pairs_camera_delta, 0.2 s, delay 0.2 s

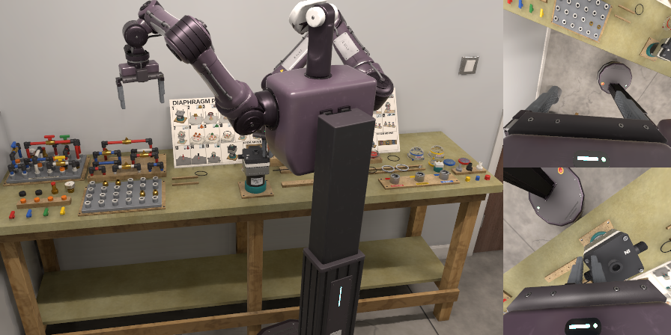R 62 -52 1908, -1 87 49, -94 -17 28, 15. L -337 -204 1533, 0 88 48, 91 -20 36, 110. Base. Camera 1064, 0 -87 -49

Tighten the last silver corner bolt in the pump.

R: position x=+0 y=+0 z=+0 rotation rx=+0.1 ry=-28.8 rz=-16.2 grip=-15 | L: position x=+0 y=+0 z=+0 rotation rx=+0.0 ry=+0.0 rz=-0.1 | base forward=+0 left=+0 turn_left=+0.0
